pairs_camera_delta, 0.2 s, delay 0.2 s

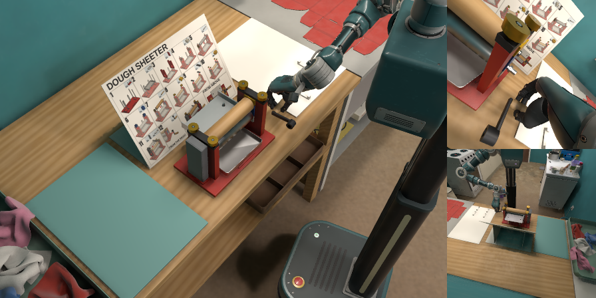R 177 -137 1558, 0 61 80, -81 -47 35, 17, tips 15 30 124, 24 62 125, 6 63 125, -10 42 56, -22 42 51. Base. Camera 1220, 0 -60 -80

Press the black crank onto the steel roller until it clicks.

position x=-2 y=-4 z=-1 rotation rx=-0.1 ry=+0.5 rz=-0.3 grip=-15 thumb thumb_x=+2 thumb_y=+23 thumb_z=-9 index index_x=-2 index_y=-12 index_z=-5 middle middle_x=-1 middle_y=-11 middle_z=-4 ring ring_x=+0 ring_y=+0 ring_z=+0 little little_x=+0 little_y=+0 little_z=+0 | base forward=+0 left=+0 turn_left=+0.0
